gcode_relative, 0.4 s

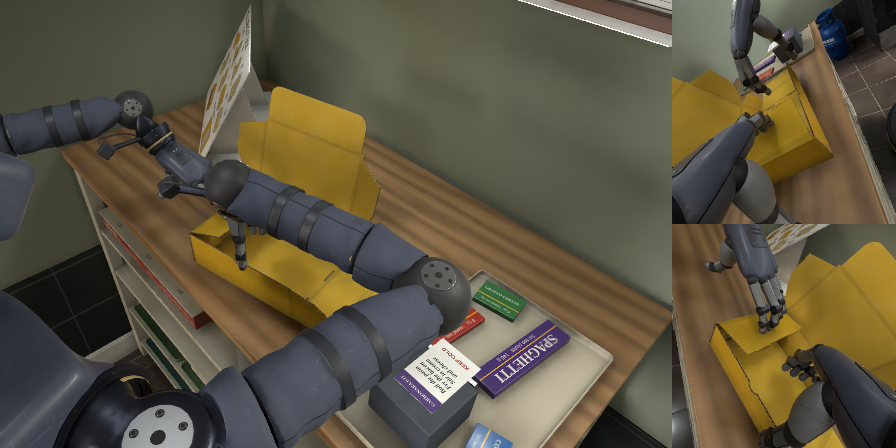R 479 -32 1008, -5 -2 -100, 95 32 -6, 79, tips 15 0 124, 21 94 126, 4 94 125, -12 94 122, -27 94 108. L 549 145 969, 1 -8 -100, 0 100 -8, 96, tips 16 37 106, 21 -130 107, 4 -131 108, -12 -131 104, -31 -125 83. Base. Camera -72 -450 1653, 69 31 -66, 44 -90 3

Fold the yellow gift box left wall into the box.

T1 G91 G1 X34.7 Y-1.3 Z73.0 A0.9 B-2.6 C-3.1 S79.3
